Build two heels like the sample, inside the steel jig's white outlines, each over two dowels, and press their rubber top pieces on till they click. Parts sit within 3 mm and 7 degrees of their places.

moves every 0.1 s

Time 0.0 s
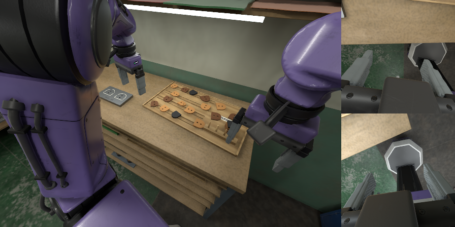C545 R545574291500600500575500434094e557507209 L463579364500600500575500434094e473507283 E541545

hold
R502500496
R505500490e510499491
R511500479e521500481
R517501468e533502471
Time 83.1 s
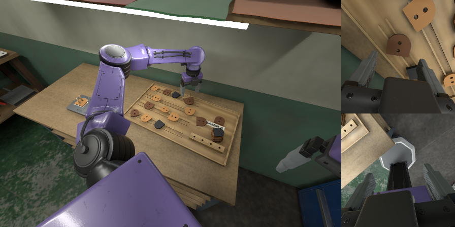C551 R562572263500600500565500424094e572509180 L525634394500600500405500470077e454562352 E550551

L501515501
L501527500
L501533499e503514502
L501531498e503513502
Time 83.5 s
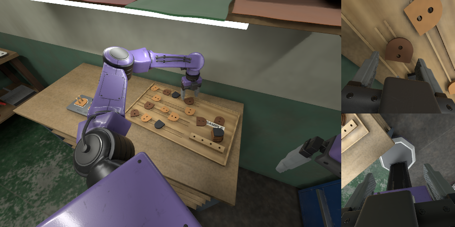C551 R562572263500600500565500424094e572509180 L525642394500600500405500470071e456564353 E550551

L501524498
L500514499
hold
hold
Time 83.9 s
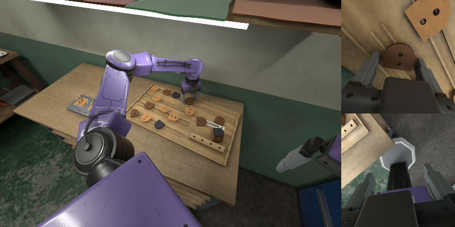C551 R562572263500600500565500424094e572509180 L525647394500600500405500470071e457567353 E550551

L500500500500500500460
L500500500500500500460
L500500500500500500460
L500500500500500500490
L500500500500500500490
L500500500500500500490
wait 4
L501491500
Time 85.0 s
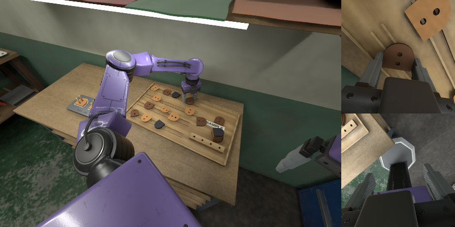C551 R562572263500600500565500424094e572509180 L525647394500600500405500470056e457567353 E550551

L501481500
L501466500
L498456500
L487457499500498500500
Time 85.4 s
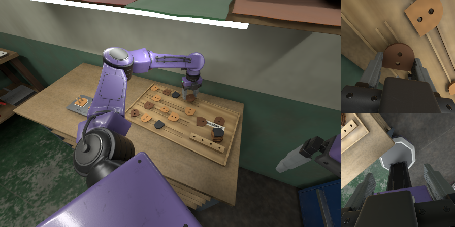C551 R562572263500600500565500424094e572509180 L526639394500600500405500470056e455564353 E550551

L472465498500495500500
L449478497499490500500
L430489495499486500500
L416497495499481500500
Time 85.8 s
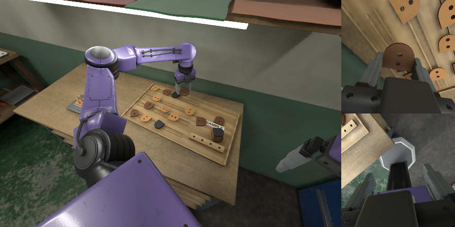C551 R562572263500600500565500424094e572509180 L513629393501600501407501462056e441564350 E550551

L410501494499477501500
L408501494499473501500
L408499494499470501500e441552458
L408500494499466501500e450550454
